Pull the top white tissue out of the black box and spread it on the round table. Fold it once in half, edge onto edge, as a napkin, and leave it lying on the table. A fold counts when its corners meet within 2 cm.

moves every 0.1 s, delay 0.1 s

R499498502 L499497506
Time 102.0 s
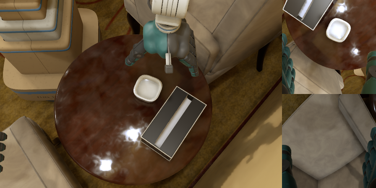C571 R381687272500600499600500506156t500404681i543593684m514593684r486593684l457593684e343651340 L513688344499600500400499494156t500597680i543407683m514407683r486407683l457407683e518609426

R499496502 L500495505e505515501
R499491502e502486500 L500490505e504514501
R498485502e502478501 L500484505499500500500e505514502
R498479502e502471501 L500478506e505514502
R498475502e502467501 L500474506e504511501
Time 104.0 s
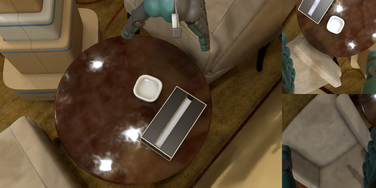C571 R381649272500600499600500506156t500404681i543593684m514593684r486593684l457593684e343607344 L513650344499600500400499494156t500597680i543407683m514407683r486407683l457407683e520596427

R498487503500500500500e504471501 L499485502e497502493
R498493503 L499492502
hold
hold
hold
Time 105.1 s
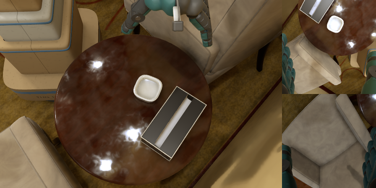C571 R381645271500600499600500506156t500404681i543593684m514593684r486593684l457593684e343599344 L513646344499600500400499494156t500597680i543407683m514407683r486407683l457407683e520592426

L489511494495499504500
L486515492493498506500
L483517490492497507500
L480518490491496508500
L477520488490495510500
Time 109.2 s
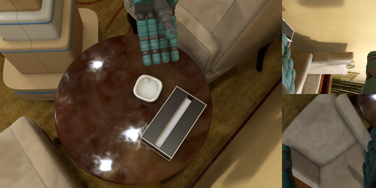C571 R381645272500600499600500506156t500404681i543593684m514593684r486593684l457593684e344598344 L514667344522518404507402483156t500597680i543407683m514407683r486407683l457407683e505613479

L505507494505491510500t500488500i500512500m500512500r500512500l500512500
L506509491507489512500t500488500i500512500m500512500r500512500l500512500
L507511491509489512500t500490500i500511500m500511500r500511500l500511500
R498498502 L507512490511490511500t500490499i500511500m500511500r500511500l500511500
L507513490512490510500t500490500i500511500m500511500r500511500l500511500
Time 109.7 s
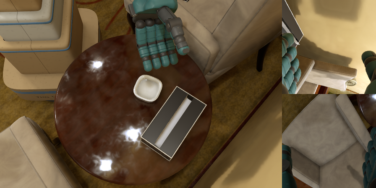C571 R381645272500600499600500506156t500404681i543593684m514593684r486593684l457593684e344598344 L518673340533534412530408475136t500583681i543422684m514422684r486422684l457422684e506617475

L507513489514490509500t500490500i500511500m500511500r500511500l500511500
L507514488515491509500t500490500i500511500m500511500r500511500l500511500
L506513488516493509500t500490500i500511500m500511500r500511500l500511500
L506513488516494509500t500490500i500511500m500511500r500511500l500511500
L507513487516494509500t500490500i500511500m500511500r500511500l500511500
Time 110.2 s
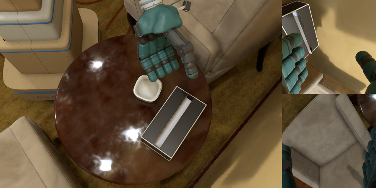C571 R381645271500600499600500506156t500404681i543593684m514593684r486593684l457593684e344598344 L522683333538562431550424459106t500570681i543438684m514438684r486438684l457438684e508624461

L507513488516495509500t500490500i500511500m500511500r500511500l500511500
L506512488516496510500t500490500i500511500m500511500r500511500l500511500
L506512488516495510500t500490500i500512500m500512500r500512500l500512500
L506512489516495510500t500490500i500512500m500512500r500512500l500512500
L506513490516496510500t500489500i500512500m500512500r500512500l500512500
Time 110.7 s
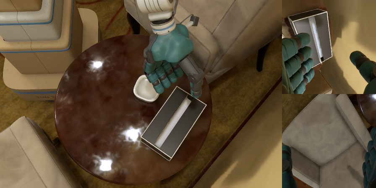C571 R381645271500600499600500506156t500404681i543593684m514593684r486593684l457593684e344598344 L526692326529585457566450445077t500557681i543455684m514455684r486455684l457455684e507631440

L506513490515496511500t500489499i500513499m500513499r500513499l500513499
L506514491515496511500t500489499i500513499m500513499r500513499l500513499
L505514493515496510500t500488500i500507500m500507500r500507500l500507500
L504513494514495510500t500488500i500505500m500505500r500505500l500505500
L503513496513494510500t500488500i500504500m500504500r500504500l500504500
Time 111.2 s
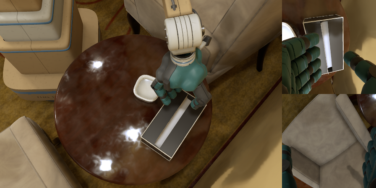C571 R381645271500600499600500506156t500404681i543593684m514593684r486593684l457593684e344599344 L529701321510598486578483439046t500543681i543471683m514471683r486471683l457471683e501636414

L501512498512494509500t500488500
L499506500507496504500t500497499i500502500m500502500r500502500l500502500
Lt500491497i500505499m500505499r500505499l500505499
Lt500495500i500501500m500501500r500501500l500501500
Lt500494499i500501500m500501500r500501500l500501500
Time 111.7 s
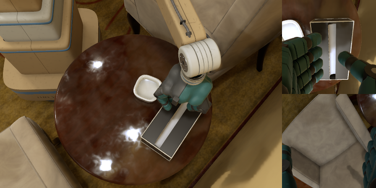C571 R381645271500600499600500506156t500404681i543593684m514593684r486593684l457593684e343599344 L529706320500600501582501443030t500532680i543476683m514476683r486476683l457476683e495633396

L500499502t500500501i500498501m500498501r500498501l500498501
L500507501t500499500i500499500m500499500r500499500l500499500
L500515502500499500500t500500501i500499500m500499500r500499500l500499500
L500519502
L500518502
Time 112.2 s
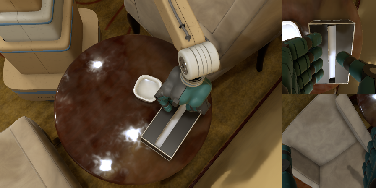C571 R381645271500600499600500506156t500404681i543593684m514593684r486593684l457593684e344599344 L529710320500600501583501444028t500529680i543475683m514475683r486475683l457475683e494634395

L499515502t500499500
L498511502
L498508502
L499507502
L499506502
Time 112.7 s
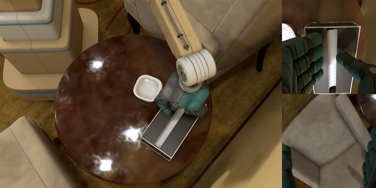C571 R381645271500600499600500506156t500404681i543593684m514593684r486593684l457593684e344599344 L529720320500600501583501444028t500529680i543475683m514475683r486475683l457475683e491635392

L498504502
L498502502
L499500502
L498500502
hold
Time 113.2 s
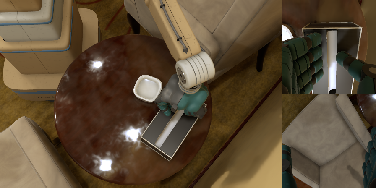C571 R381645271500600499600500506156t500404681i543593684m514593684r486593684l457593684e344599344 L530722320500600501583500444027t500528680i543475683m514475683r486475683l457475683e490635391

hold
L498498502t500496500i500504500m500504500r500504500l500504500
L498496502
Lt500496500i500504500m500504500r500504500l500504500
L499496503t500496500i500504500m500504500r500504500l500504500
Lt500496500i500504500m500504500r500504500l500504500
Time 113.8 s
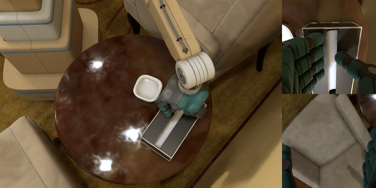C571 R382645271500600499600500506156t500404681i543593684m514593684r486593684l457593684e344598344 L530722320500600501583500444021t500526680i543479683m514479683r486479683l457479683e490635391

Lt500496500i500504500m500504500r500504500l500504500
L498497502t500496500i500504500m500504500r500504500l500504500
R498499504 Lt500496500i500504500m500504500r500504500l500504500
Lt500496500i500504500m500504500r500504500l500504500
Lt500496500i500504500m500504500r500504500l500504500
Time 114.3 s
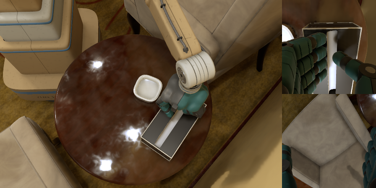C571 R381645271500600499600500506156t500404681i543593684m514593684r486593684l457593684e344599344 L530722320500600501583500444011t500521680i543484683m514484683r486484683l457484683e490635391

Lt500496500i500504500m500504500r500504500l500504500
Lt500496500i500504500m500504500r500504500l500504500
Lt500496500i500504500m500504500r500504500l500504500
Lt500496500i500504500m500504500r500504500l500504500
Lt500496500
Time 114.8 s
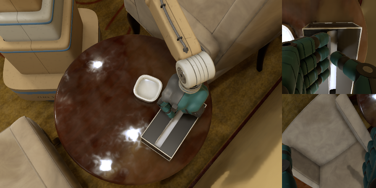C571 R381645271500600499600500506156t500404681i543593684m514593684r486593684l457593684e344599344 L530722320500600501583500444000t500516680i543490683m514490683r486490683l457490683e490635391

Lt500496500i500504500m500504500r500504500l500504500
Lt500496500i500504500m500504500r500504500l500504500
Lt500495500i500504500m500504500r500504500l500504500
Lt500497499i500501500m500501500r500501500l500501500
Lt500496498i500502499m500502499r500502499l500502499
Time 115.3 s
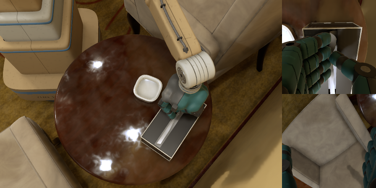C571 R381645271500600499600500506156t500404681i543593684m514593684r486593684l457593684e344599344 L530722320500600501583500444000t500514681i543494684m514494684r486494684l457494684e490635391

L498495502t500495498
L496487503498500498500
L494478505497500496500
L493472507496500494500
L492468506496500493500
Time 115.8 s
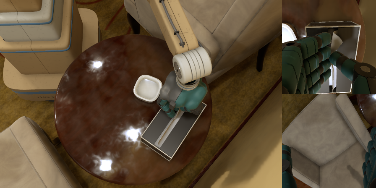C571 R381645271500600500600500506156t500404681i543593684m514593684r486593684l457593684e344599344 L528718321503600498583496444000t500514681i543494684m514494684r486494684l457494684e492638398

L490465507495500493500
L490462508495500492500
L489461510495500492500
L487462510495500492500
L483467512495500492500
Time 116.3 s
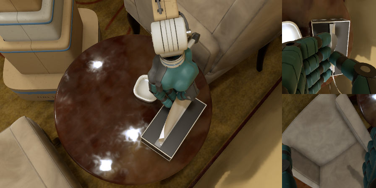C571 R381645271500600500600500506156t500404681i543593684m514593684r486593684l457593684e344599344 L524699324519598489581478445000t500514681i543494684m514494684r486494684l457494684e499639414

L479471514495500492500
L475478516495499493500
L473485517496497495500
L471493517498496496500
L469499515498496497500
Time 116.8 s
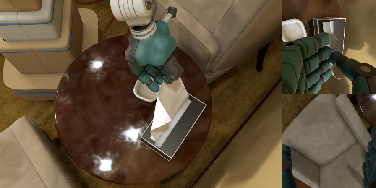C571 R381645272500600499600500506156t500404681i543593684m514593684r486593684l457593684e344598344 L512686331533592480577461450000t500514681i543494684m514494684r486494684l457494684e501640425

L469505511499495498500
L470510508500493499500
L472514504500493500500
L473518501500493501500
L474521498500493501500
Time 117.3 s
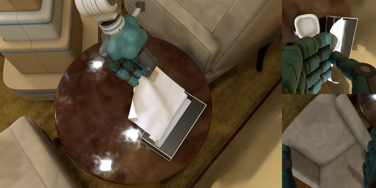C571 R381645271500600499600500506156t500404681i543593684m514593684r486593684l457593684e344598344 L498689336538591481580458458000t500514681i543494684m514494684r486494684l457494684e485655426

L474522495500492501500
L474522494500492501500
L475522493500492500500
L476522492500492499500
L476521491499492499500
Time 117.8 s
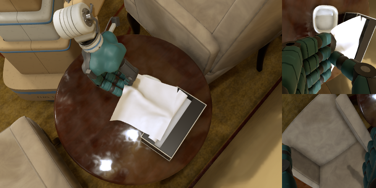C571 R381645271500600499600500506156t500404681i543593684m514593684r486593684l457593684e344599344 L482703333539591488587459471000t500514681i543494684m514494684r486494684l457494684e462667420

L475520491499492499500
L475519492500493500500
L474518494500493500500
L473518495499494500500
L472518497499495501500
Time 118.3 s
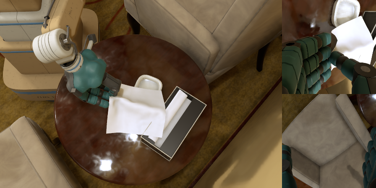C571 R381645271500600499600500506156t500404681i543593684m514593684r486593684l457593684e344598344 L469715328541591494590458484000t500514681i543494684m514494684r486494684l457494684e442670414

L472517499500495502500
L472516501500495503500
L472516502500495504500
L474516504500496505500
L476515505500497505500
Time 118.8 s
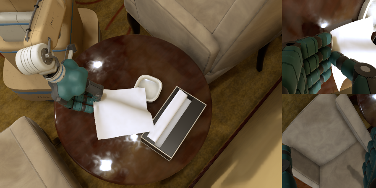C571 R381645271500600499600500506156t500404681i543593684m514593684r486593684l457593684e344598344 L454726328538592498592462494000t500514681i543494684m514494684r486494684l457494684e430670411

L477514506500498507500
L479513506500499508500
L481513507500499509500
L483512507500499509500
L485510506500500508500
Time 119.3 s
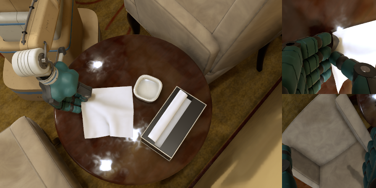C571 R381645271500600499600500506156t500404681i543593684m514593684r486593684l457593684e344598344 L441734330526597500597474498000t500514681i543494684m514494684r486494684l457494684e426671413

L486508505500500507500
L491504504500500505500
hold
hold
hold
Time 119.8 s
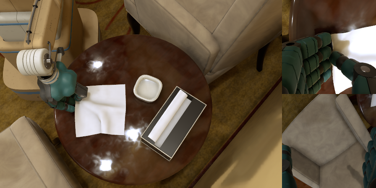C571 R381645272500600499600500506156t500404681i543593684m514593684r486593684l457593684e344598344 L436739332516599500599484498000t500514681i543494684m514494684r486494684l457494684e426671415

hold
hold
hold
hold
hold
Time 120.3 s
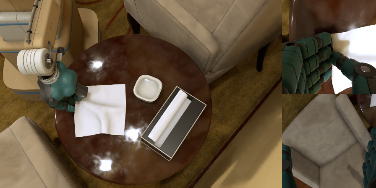C571 R381645271500600499600500506156t500404681i543593684m514593684r486593684l457593684e344598344 L436739332516599500599484498000t500514681i543494684m514494684r486494684l457494684e426671415

hold
hold
hold
hold
hold
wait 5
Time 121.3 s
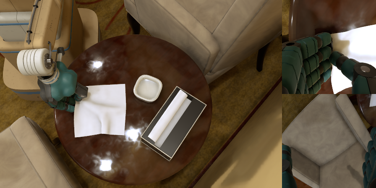C571 R381645271500600499600500506156t500404681i543593684m514593684r486593684l457593684e344598344 L436739332516599500599484498000t500514681i543494684m514494684r486494684l457494684e426671415

hold
hold
hold
hold
hold
hold
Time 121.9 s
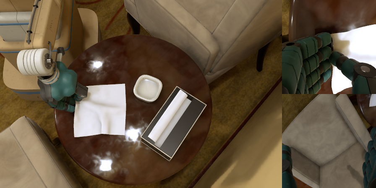C571 R381645271500600499600500506156t500404681i543593684m514593684r486593684l457593684e344598344 L436739332516599500599484498000t500514681i543494684m514494684r486494684l457494684e426671415

hold
hold
hold
hold
hold
hold
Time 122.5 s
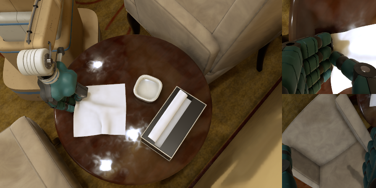C571 R381645271500600499600500506156t500404681i543593684m514593684r486593684l457593684e344598344 L436739332516599500599484498000t500514681i543494684m514494684r486494684l457494684e426671415

hold
hold
hold
hold
hold
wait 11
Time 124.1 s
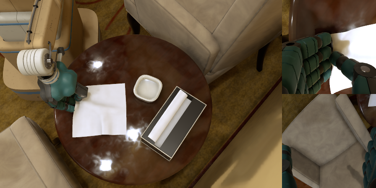C571 R381645271500600499600500506156t500404681i543593684m514593684r486593684l457593684e344598344 L436739332516599500599484498000t500514681i543494684m514494684r486494684l457494684e426671415

hold
hold
hold
hold
hold
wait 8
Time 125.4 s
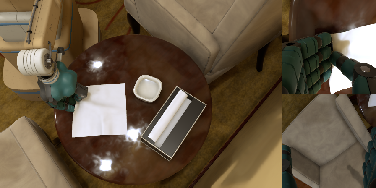C571 R381645271500600499600500506156t500404681i543593684m514593684r486593684l457593684e344598344 L436739332516599500599484498000t500514681i543494684m514494684r486494684l457494684e426671415

hold
hold
hold
hold
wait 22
L504492501500499497500
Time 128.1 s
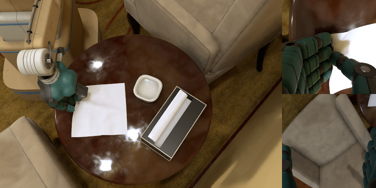C571 R381645271500600499600500506156t500404681i543593684m514593684r486593684l457593684e344598344 L436739332516599500599484498000t500514681i543494684m514494684r486494684l457494684e426671415

L509486502500498495500
L512483502500498494500
L514484502500498492500
L516486502500498491500
L518488503500498491500
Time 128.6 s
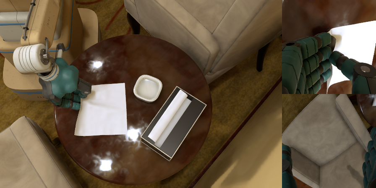C571 R381645272500600499600500506156t500404681i543593684m514593684r486593684l457593684e344598344 L442732333526596501596474501000t500514681i543494684m514494684r486494684l457494684e426671415

L521491503500498492500
L522493503500498492500
L522496503500498493500
L522499503500499494500
L523502503500499496500
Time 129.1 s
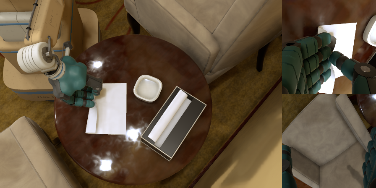C571 R381645271500600499600500506156t500404681i543593684m514593684r486593684l457593684e344598344 L455729334539592502592460504000t500514681i543494684m514494684r486494684l457494684e428671415

L522504503500498498500
L521505502
L519506502
L518506502500499500500
R498498503 L517507503
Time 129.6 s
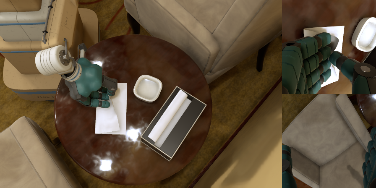C571 R381645271500600499600500506156t500404681i543593684m514593684r486593684l457593684e344598344 L467733335542591503590458506000t500514681i543494684m514494684r486494684l457494684e437671416

L514507502
L511507502
L509506501
L508506501
L504503502
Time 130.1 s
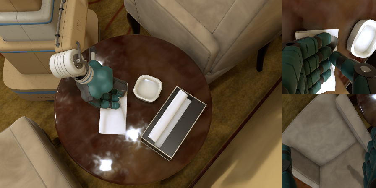C571 R381645271500600499600500506156t500404681i543593684m514593684r486593684l457593684e344598344 L474738336542591504590458507000t500514681i543494684m514494684r486494684l457494684e444671416

hold
hold
hold
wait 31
L501497501
L503496501t500500499i500497500m500497500r500497500l500497500
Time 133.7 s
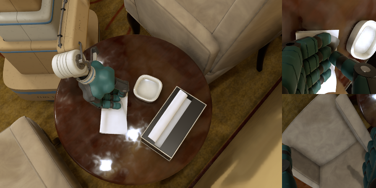C571 R381645271500600499600500506156t500404681i543593684m514593684r486593684l457593684e344598344 L475739336542591504590458507000t500514681i543494684m514494684r486494684l457494684e444671416

L503496501t500512500i500486500m500484501r500484501l500486500
L503496501t500515499i500481499m500479499r500479499l500481499
L503496501t500522500i500476500m500483499r500483499l500476500
L503495501i500485499m500485499r500485499l500485499
L504491500500502499500i500489500m500489500r500490500l500490500
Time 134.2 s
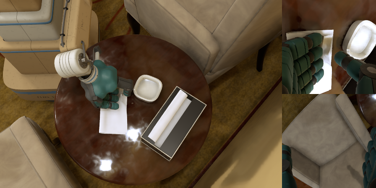C571 R381645271500600499600500506156t500404681i543593684m514593684r486593684l457593684e344598344 L477737336542591504590458507028t500528681i543474683m514474683r486474683l457474683e446670416

L507486500500503498500i500491500
L514485499500504496500i500496500m500497500
L519488498500504495500i500499500
L517496498500504495500
L513503499500503496500
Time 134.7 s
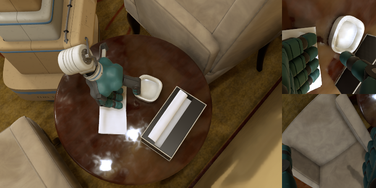C571 R381645271500600499600500506156t500404681i543593684m514593684r486593684l457593684e344598344 L485732335547588501588453501045t500536681i543466683m514466683r486466683l457466683e450670417

L508506500500502497500
L504506501
L501505501
L500504501
hold
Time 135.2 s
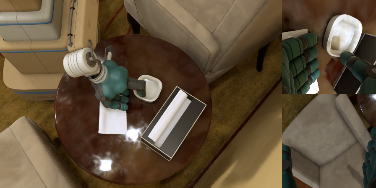C571 R381645271500600499600500506156t500404681i543593684m514593684r486593684l457593684e344598344 L488736335550587500587450498045t500537681i543466683m514466683r486466683l457466683e451670417

hold
hold
L499492501
L498483501
L494473500500500503500
L487467499500500506500
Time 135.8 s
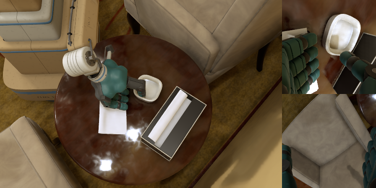C571 R382645271500600499600500506156t500404681i543593684m514593684r486593684l457593684e344598344 L488733335550587500587450498045t500537681i543466683m514466683r486466683l457466683e451670418

L477464496500500508500
L468466495501499510500
L468474495501499509500
L471482495500500508500
L473487496501500508500
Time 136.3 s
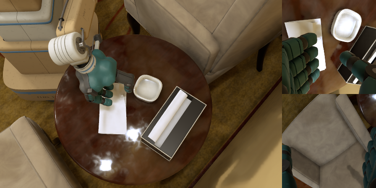C571 R381645271500600499600500506156t500404681i543593684m514593684r486593684l457593684e344598344 L475717332536593499593463499045t500537681i543466683m514466683r486466683l457466683e452669414

L473487496501500507500
L467487495500500509500
L460488494500500510500
L464490494500500509500
L474493496501500508500
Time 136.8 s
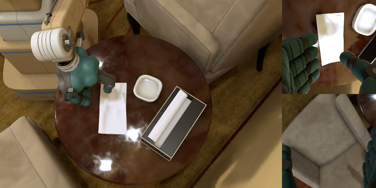C571 R381645271500600499600500506156t500404681i543593684m514593684r486593684l457593684e344598344 L458711329521598499598479498045t500537681i543466683m514466683r486466683l457466683e446668409

L487496498
hold
hold
hold
hold
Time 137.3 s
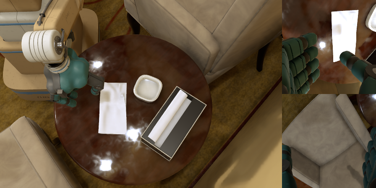C571 R382645271500600499600500506156t500404681i543593684m514593684r486593684l457593684e344598344 L451709328514599500599486498045t500537681i543466683m514466683r486466683l457466683e445668406

hold
hold
hold
hold
hold
